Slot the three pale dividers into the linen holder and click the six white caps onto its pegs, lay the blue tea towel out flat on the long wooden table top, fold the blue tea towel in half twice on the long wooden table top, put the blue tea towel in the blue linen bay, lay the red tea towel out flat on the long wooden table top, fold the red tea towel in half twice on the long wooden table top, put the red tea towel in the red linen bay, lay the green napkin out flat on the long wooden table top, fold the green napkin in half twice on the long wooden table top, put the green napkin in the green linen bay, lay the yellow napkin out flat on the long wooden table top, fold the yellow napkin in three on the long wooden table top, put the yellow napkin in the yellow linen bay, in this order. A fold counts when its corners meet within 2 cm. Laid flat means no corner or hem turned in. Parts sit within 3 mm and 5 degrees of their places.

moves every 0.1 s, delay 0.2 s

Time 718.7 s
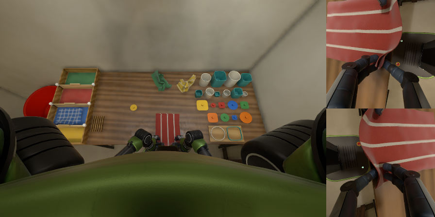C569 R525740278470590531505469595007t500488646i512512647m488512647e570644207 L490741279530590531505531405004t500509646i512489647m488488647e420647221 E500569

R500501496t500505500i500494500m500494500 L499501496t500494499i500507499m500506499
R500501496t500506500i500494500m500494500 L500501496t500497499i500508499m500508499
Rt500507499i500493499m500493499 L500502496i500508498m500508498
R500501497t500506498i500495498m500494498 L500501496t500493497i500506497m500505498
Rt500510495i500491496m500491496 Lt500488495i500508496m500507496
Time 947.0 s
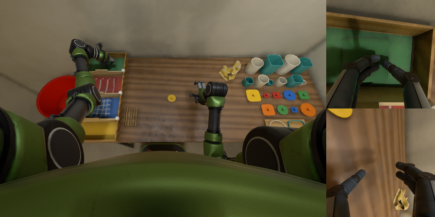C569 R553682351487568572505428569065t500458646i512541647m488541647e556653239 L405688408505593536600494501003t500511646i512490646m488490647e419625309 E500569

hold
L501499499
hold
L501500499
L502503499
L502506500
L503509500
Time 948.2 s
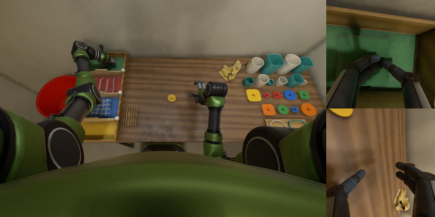C569 R553682351487568572505428569065t500458646i512541647m488541647e556652239 L406691408505593536600494501003t500511646i512490646m488490647e419623309 E500569

L500503499
hold
Lm500498501
hold
hold
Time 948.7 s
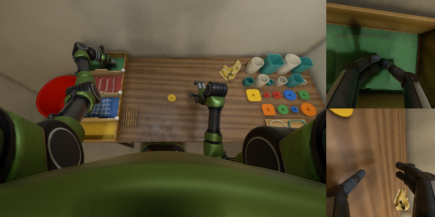C569 R553682351487568572505428569065t500458646i512541647m488541647e556653240 L406692409505593536600495501003t500511646i512490646m488491646e418622311 E500569

Lm500497502
L501503498
L503504498
L504504498500500499500m500496502
L506504498500500498500
L508504498500500497500
L509504498m500496502
L508504497500500497500
L507505497m500497502
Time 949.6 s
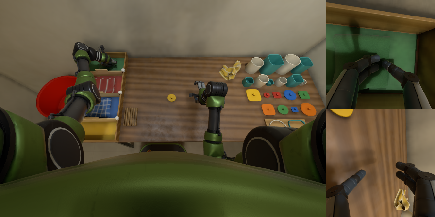C569 R553682351487568572505428569065t500458646i512541647m488541647e556653240 L407692409506593536600493501004t500511646i512490646m488490646e419622311 E500569

hold
Lm500498502
hold
Lm500499502
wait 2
L505505498499500498500
L508504498499500497500
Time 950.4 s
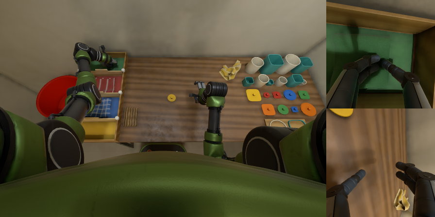C569 R553682351487568572505428569065t500458646i512541647m488541647e556653240 L408692409508593536600492501004t500511646i512490646m488490646e419623311 E500569

L512504498499500495500
L514504498500500494500
L515504498500500493500
L516504497500500493500m500496503
L516504497500500493500
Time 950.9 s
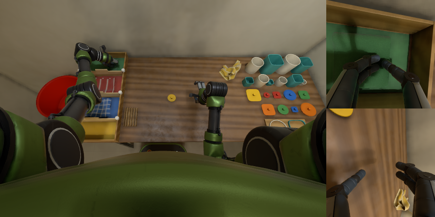C569 R553682351487568572505428569065t500458646i512541647m488541647e556653240 L411692409512593536599487501003t500511646i512490646m488491646e419623311 E500569

L516504497500500493500
L515505498500500493500m500496502
L514504498500500494500
L513502498499500495500m500495502
L511498497
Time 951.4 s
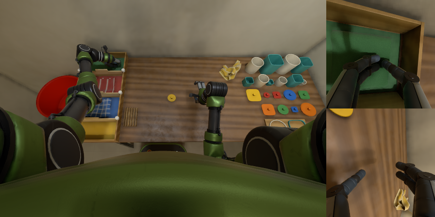C569 R553682351487568572505428569065t500458646i512541647m488541647e556653240 L416692409519591536598479501003t500511646i512490646m488491647e420623311 E500569

L508492497500500499500m500494502
L504486497500500502500
L502480497500500504500
L501476497501500506500m500501499
L505472495502500509500m500503498
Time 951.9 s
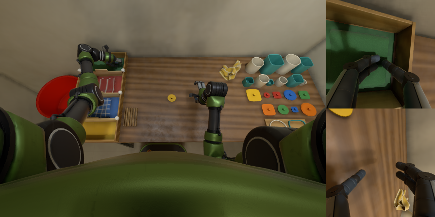C569 R553682351487568572505428569065t500458646i512541647m488541647e556652239 L419690408521591536597477501005t500511646i512490646m488486648e421624309 E500569

L510467492503500513500m500504498
L514464490504500517500
L517462489504500519500
L516464489504500519500
L514469490504500517500
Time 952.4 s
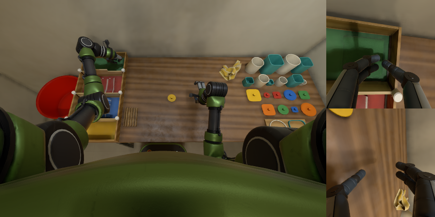C569 R553682351487568572505428569065t500458646i512541647m488541647e556652239 L421678406507592539600492501004t500511646i512490646m488490647e426631303 E500569

L510478493
hold
hold
L501498499500499501500
hold
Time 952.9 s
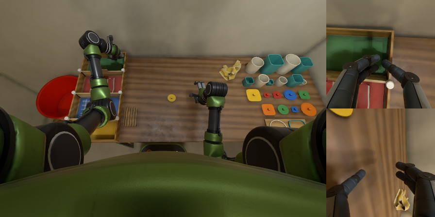C569 R552682351487568572505428569065t500458646i512541647m488541647e556652240 L425669404491590542600510501004t500511646i512490646m488490647e433636298 E500569

hold
hold
L503499496500503502500t500504500i500496500m500496500
L505499492501505503500t500513500i500488500m500488500
L511499486502510506500t500520500i500480500m500480500
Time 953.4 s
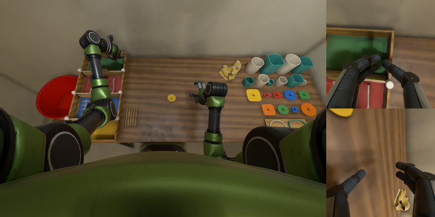C569 R553682351487568572505428569065t500458646i512541647m488541647e556652239 L425669404490590542599510501004t500511646i512490647m488490647e433636298 E500569

L516498481503513509500t500525499i500476500m500476500
L520498477504517512500t500520500i500479500m500479500
L521498475504519513500i500486500
L523499473504520513500
L523498473504520514500
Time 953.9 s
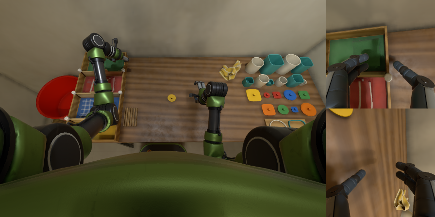C569 R553682351487568572505428569065t500458646i512541647m488541647e556652239 L430668398488588547597521487058t500539646i512464647m488464647e436640294 E500569

L524498473504520514500
L524498473504520514500
L524498473504520514500
L523499473504520514500
L523500474504520513500
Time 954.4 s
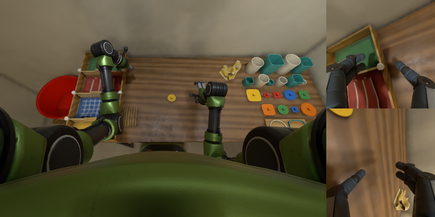C569 R553682351487568572505428569065t500458646i512541647m488541647e556652240 L439668389486582555585539464065t500542646i512459647m488460647e441645284 E500569

L522502474504521513500
L522504474504521512500
L522505473504522511500
L522507472505522510500
L522508471505522510500
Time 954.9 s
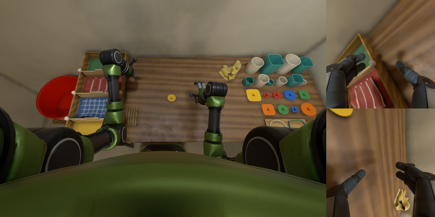C569 R553682351487568572505428569065t500458646i512541647m488541647e556652240 L448668379488576563564555446065t500542646i512459647m488460647e445649274 E500569

L522510471505522510500
L521510471505522510500
L521510471505523510500
L521509472505523510500
L520508473505522509500
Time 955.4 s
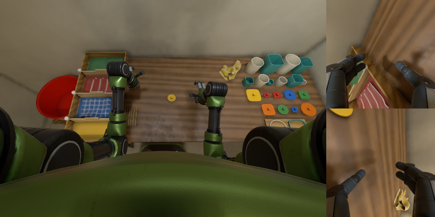C569 R552682351487568572505428569065t500458646i512541647m488541647e556653240 L457672369498571570537566435065t500542646i512459647m488460647e446652262 E500569

L519507475505520509500
L515505479504516507500
L511504484503512505500
L506502490502507503500
hold
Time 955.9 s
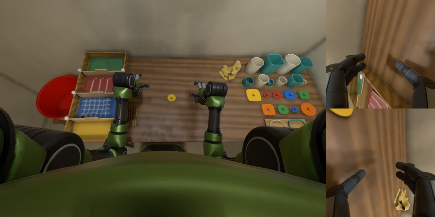C569 R552682351487568572505428569065t500458646i512541647m488541647e556653240 L464675360509567574511573432065t500542646i512459647m488460647e446653250 E500569

hold
hold
hold
B500497500
B500489500
B500477500
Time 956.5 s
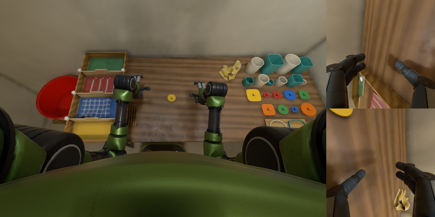C569 R553682351487568572505428569065t500458646i512541647m488541647e556653240 L465675358511566574507574433065t500542646i512459647m488460647e446653247 E500569

L503499499 B500465501
B500454501
B500445501
B501439500
B501436501
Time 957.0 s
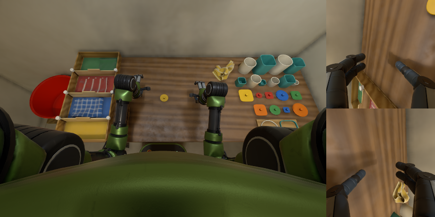C570 R555684347488568572506428569065t500458646i512541647m488541647e554655236 L468678355512566574506574433065t500542646i512459647m488460647e445655245 E500569

B500434501
B500435501
B500438500
B501444500
L499500499 B500452501
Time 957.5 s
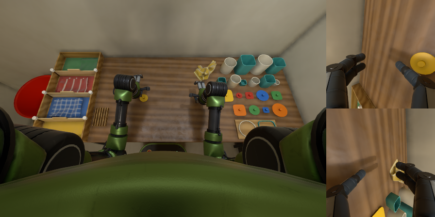C569 R553684353487568572505428569065t500458646i512541647m488541647e553655242 L466677360511566574506574433065t500542646i512459647m488460647e443655249 E500569

B500462501
B500473500
B501485500
hold
hold
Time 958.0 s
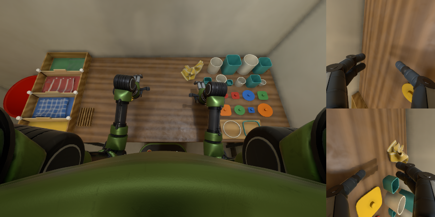C569 R546682351487568572505428569065t500458646i512541647m488541647e549653240 L459675358511566574507574433065t500542646i512459647m488460647e439653247 E500569

hold
hold
hold
R502500495 L508498501498498499500t500496500i500504500m500504500
R502500490 L515498504496496497500t500493500i500507500m500506500
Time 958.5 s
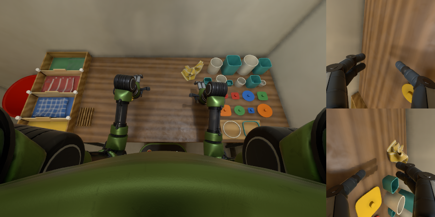C569 R547682351487568572505428569065t500458646i512541647m488541647e551653240 L460675358511566574507574433065t500542646i512459647m488460647e441653247 E500569

R502500481500500499500 L528498508493493495500t500493499i500505500
R503501473500501498500 L540498512490491493500t500498500m500503500
R505500468 L551496515487489491500t500495500i500505500m500505500
R506501467500501498500 L557494516486487490500i500505500m500505500
R505500472 L560493516485486489500t500499500i500502500m500501500
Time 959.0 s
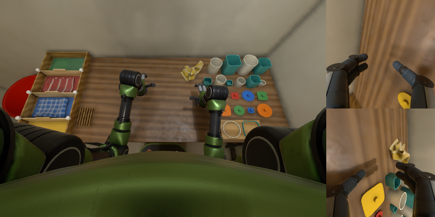C569 R547682346488569572504428569065t500458646i512541647m488541647e550652236 L468675360509571570516568429054t500535645i512464647m488465647e442653253 E500569

R504500478 L561492517484486489500t500489498i500508499m500508499
R502500486500501499500 L561493517484486488500t500499500i500501500m500501500
L560494517485486488500t500493499i500506499m500505499
L558496516486485487500t500504500i500499500m500499500
L555497515488484487500t500503500
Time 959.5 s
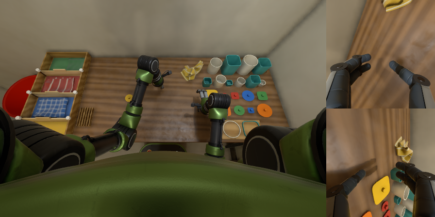C569 R549682337490569572504428569065t500458646i512541647m488541647e549650226 L491673367508582556539549422040t500528645i512471646m488471646e450649272 E500569

L552498514491483486500
L549499514493482485500
L548501513495482484500
L548503513495482484500
L548503513495482484500
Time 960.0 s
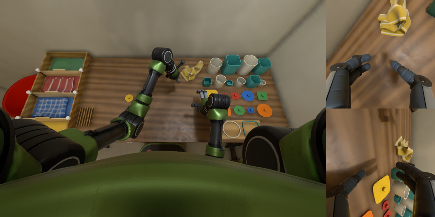C569 R549682336490569572504428569065t500458646i512541647m488541647e549650225 L512673373512588546563529428043t500531645i512471646m488471646e458643285 E500569

L548502514496481484500
L546502513496481484500
L543501512497483485500
L535501510497486488500
L526501508498490491500
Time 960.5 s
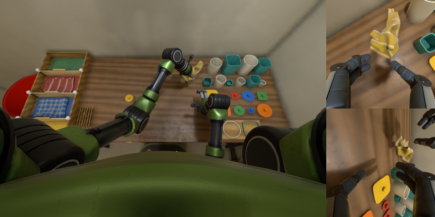C569 R549682336490569572504428569065t500458646i512541647m488541647e549650225 L531674379519588544583510445043t500531645i512471646m488471646e464639289 E500569

L516501504499493494500
R499499499 L507500502
hold
hold
hold
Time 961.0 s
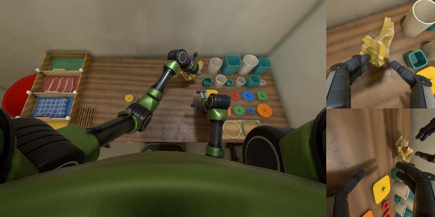C569 R549682336490569572504428569065t500458646i512541647m488541647e548650225 L539675382522587544589500455043t500531645i512471646m488471646e467637291 E500569

hold
hold
hold
R498499499 L498499499
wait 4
L501502502500502500500
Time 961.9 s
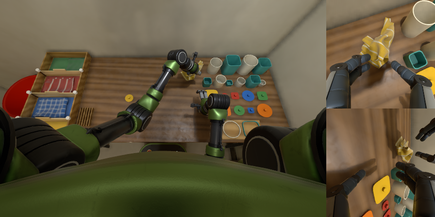C569 R549682336490569572504428569065t500458646i512541647m488541647e549650225 L539674382522587544590500455043t500531645i512471646m488471646e467637291 E500569

L503506504500505500500
L505510508500508500500
L506514509500509500500
L507515510500510500500
L506515508500509500500
L505514505500508500500
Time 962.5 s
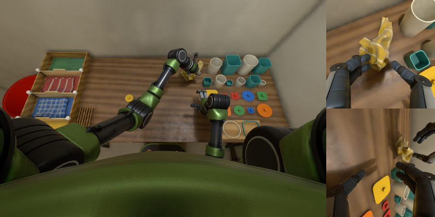C569 R549682336490569572504428569065t500458646i512541647m488541647e549650225 L541678384525587543586500449043t500531645i512471646m488471646e468635294 E500569

L503514503
L502513501500504499500
L501513501500503499500
L500511500500503500500
L500509500500503500500
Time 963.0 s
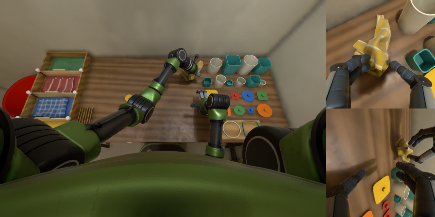C569 R549682336490569572504428569065t500458646i512541647m488541647e549650224 L543684387529587540581500441043t500531645i512471646m488471646e470631299 E500569

L500505500
hold
hold
hold
hold
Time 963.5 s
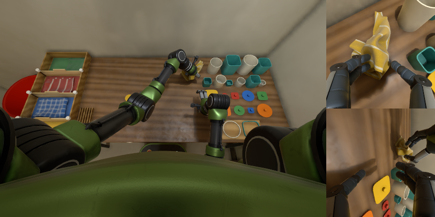C569 R549682336490569572504428569065t500458646i512541647m488541647e549650224 L543687387530587539579500439043t500531645i512471646m488471646e470630300 E500569

Lt500496500i500504500m500504500
hold
Lt500496500i500504500m500504500
Lt500496500i500504500m500504500
Lt500496500i500504500m500504500
Lt500496500i500504500m500504500
Lt500496500i500504500m500504500
Lt500496500i500504500m500504500
